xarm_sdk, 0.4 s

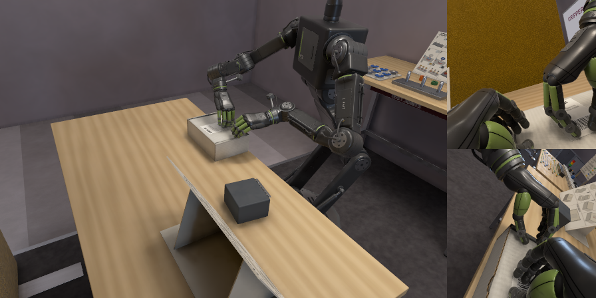R 438 50 95, 1 1 -100, -21 98 1, 12, tips 17 34 124, 21 61 125, 4 61 125, -12 62 122, -28 64 109. L 414 138 101, 62 -21 -75, -76 -38 -53, 15, tips 15 -32 124, 21 -62 125, 4 -62 126, -13 -63 122, -27 -65 109. Base. Camera 678 1245 729, -16 -83 -53, -99 17 3
right.set_servo_cartesian([437.5, 50.5, 95.1, 179.6, 0.5, -167.9])
right.set_gripper_position(106)
right.move_thumb(16.7, 34.0, 124.3)
right.move_index(21.2, 61.3, 125.2)
right.move_middle(4.5, 60.7, 125.1)
right.move_ring(-12.3, 62.0, 121.9)
right.move_little(-27.5, 64.2, 109.1)
left.set_servo_cartesian([414.5, 137.6, 101.0, -145.0, -23.5, -79.1])
left.set_gripper_position(133)
left.move_thumb(15.3, -32.3, 123.7)
left.move_index(20.9, -62.4, 125.2)
left.move_middle(3.7, -62.3, 125.5)
left.move_ring(-12.8, -63.1, 122.1)
left.move_little(-27.5, -64.9, 109.4)
base.move(0.0, 0.0, 0.0)

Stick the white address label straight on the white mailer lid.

right.set_servo_cartesian([452.1, 43.6, 86.7, 179.9, 0.0, -167.8])
right.set_gripper_position(153)
right.move_thumb(16.0, 29.7, 125.2)
right.move_index(20.3, 61.4, 126.3)
right.move_middle(4.5, 62.7, 126.1)
right.move_little(-27.6, 64.2, 109.1)
left.set_servo_cartesian([412.8, 138.3, 93.5, -146.1, -23.2, -78.6])
left.set_gripper_position(330)
left.move_thumb(6.4, -10.0, 125.8)
left.move_middle(3.7, -61.9, 125.6)
left.move_ring(-12.6, -63.6, 121.9)
